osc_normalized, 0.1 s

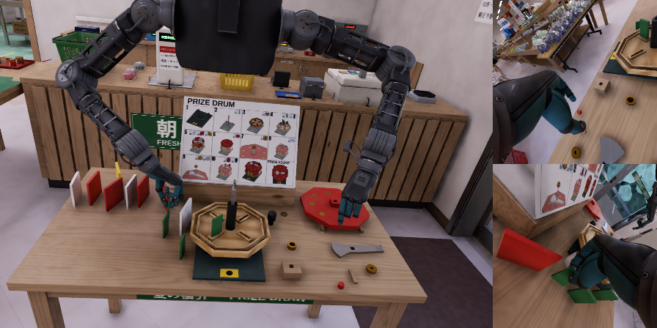R 313 -148 875, 20 3 -98, -16 99 0, 1, tips 15 38 124, 23 54 125, 6 54 125, -10 40 59. L 465 362 973, 0 0 -100, -82 57 0, 30, tips 15 -16 124, 15 -77 125, 7 -43 74, -10 -41 66. Base. Camera 1208 -11 1516, -88 9 -47, 5 99 10

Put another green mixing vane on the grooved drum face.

[0.003, 0.020, 0.116, 0.013, 0.006, 0.063, 1.00, 0.000, 0.000, 0.000, 0.000, 0.000, 0.000, 0.000, 0.000, 0.000, 0.000, 0.006, -0.005, 0.000, 0.000, 0.000, 0.000, 0.000, 0.000, 0.39, 0.000, 0.000, 0.000, 0.000, 0.000, 0.000, 0.000, 0.000, 0.000, 0.000, 0.000, 0.000, 0.000, 0.000, 0.000]
